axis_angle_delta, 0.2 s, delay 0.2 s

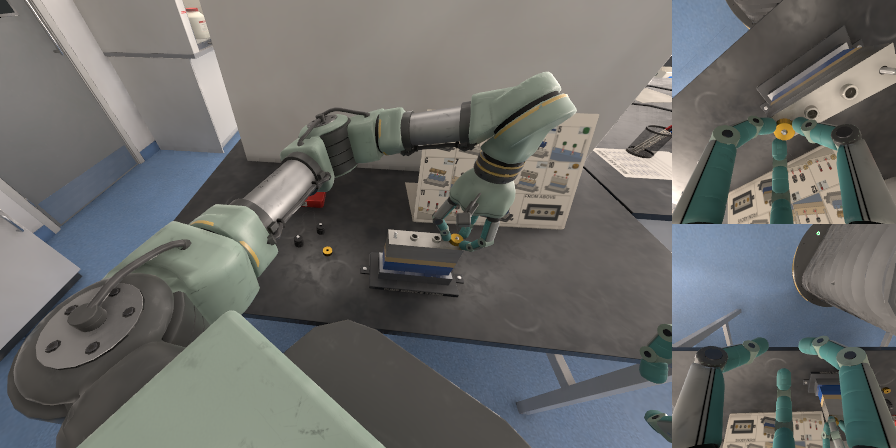R 327 -205 1032, 0 0 -100, 0 100 0, 41, tips 0 -29 146, 24 14 146, -24 14 146. L 489 44 969, 0 0 -100, -44 90 0, 21, tips 0 20 146, 16 -10 146, -12 -13 146. Base. Head 37 46. Camera 91 47 1333, 55 42 -72, 60 -80 0

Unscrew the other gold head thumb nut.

right position: 0.0 0.0 0.0; gripper: 4.1; thumb: 0.0 0.0 0.0; index: 0.0 0.0 0.0; middle: 0.0 0.0 0.0
left position: -0.2 0.0 0.7; rotation: 0.00 0.00 -1.00 54.1; gripper: 2.7; thumb: 0.0 0.2 0.0; index: 0.3 -0.1 0.0; middle: -0.6 -0.1 0.0
base: 0.0 0.0 0.0
head: -0.1 0.0
